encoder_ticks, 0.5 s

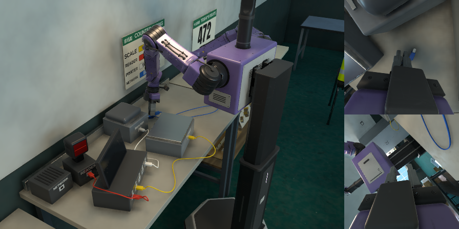R joints 94 50 53 85 25 -121 28, 368 -204 175, -77 59 -24, -7 -46 -89, 32. L joints 118 3 25 96 116 50 -75, 470 143 54, -6 17 -98, 90 -42 -13, 7. Torso joints 847. Base. Camera -596 1280 992, 54 -66 -52, -77 -63 1
3118,2614,2646,3014,2335,667,2361,32,3396,2081,2329,3144,3371,2620,1196,7,847,0,0,2048

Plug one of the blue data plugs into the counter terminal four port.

3022,2382,2698,2819,2378,723,2344,32,3450,2139,2465,3263,3441,2476,1336,0,847,0,0,2048
